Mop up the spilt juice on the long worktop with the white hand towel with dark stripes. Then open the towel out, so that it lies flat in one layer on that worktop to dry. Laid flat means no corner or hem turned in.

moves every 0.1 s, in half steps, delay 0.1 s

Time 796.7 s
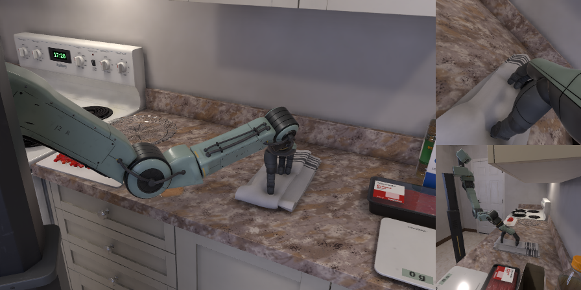C525 R543641491501600501527499596101t519496648i527616650m505615649r484616646e462598425

hold
Rt500503501
hold
hold
R486518501496504503500t500503501i499499500
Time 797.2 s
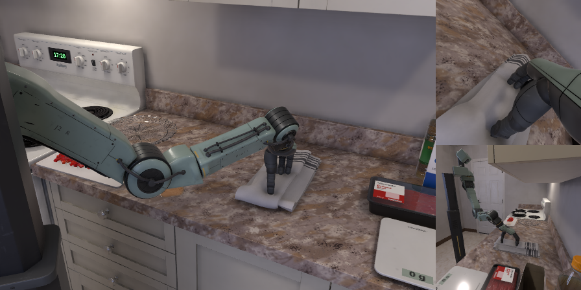C525 R543641491501600501527499596100t519497649i527616650m505616650r484617646e462598425

R471510500496512503500r499501499
R451510500499522504500i500498500
R432512498499532504500i501498500m500501500r500498500
R419512495498540502500t503505501i501495501m501497500r500494501
R413514494498544502500t503510501i500492502m501495500
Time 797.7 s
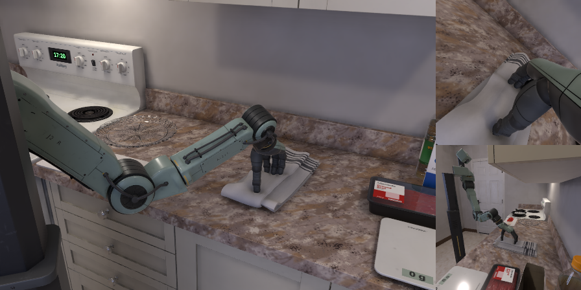C525 R530641490501600501550498586098t517501650i527617650m505618650r483617645e446611423

R413514496498546502500t503511501i500492502
R415514495497546505500t503507500i500494501m500497500r500497500
R413514494497546505500t502501500m500498500r500497500
R411514494498548502500t502496499i500498499r500496500
R411514494498548502500t502495499m500498500r500495500
